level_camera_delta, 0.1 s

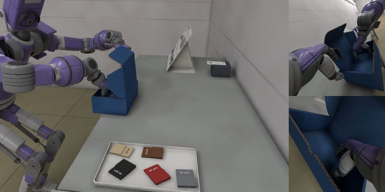R -142 503 1014, 0 100 0, 96 0 27, 60, tips 13 11 124, 23 85 125, 6 87 125, -10 41 65. L -96 374 1205, 23 87 -44, -40 50 77, 51, tips 15 -13 124, 23 -78 125, 6 -80 125, -10 -40 66. Base. Camera 1300, 0 41 91, 100 -1 0

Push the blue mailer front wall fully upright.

R496519498500500501501t501499501i500500500m500499501r500500499 L500498478500496500502t500500500i501496501m500500500r500500500
